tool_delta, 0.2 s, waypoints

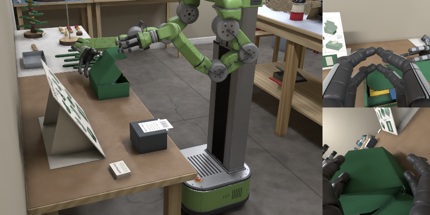R -356 614 1825, 34 12 -93, -59 80 -11, 112, tips 19 -64 147, 18 63 147, -18 64 147, -18 -64 147. L -190 490 1712, -95 25 -16, -16 1 99, 0, tips 18 6 147, 18 -8 147, -18 -7 147, -18 7 147. Base. Camera 1574, 0 42 91, 100 -1 0

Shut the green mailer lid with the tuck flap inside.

R500500499500500500500t500500500i500500500m500500500r500501501 L501556506503505499500t500488494i500517492m500517492r500483492 B500500500
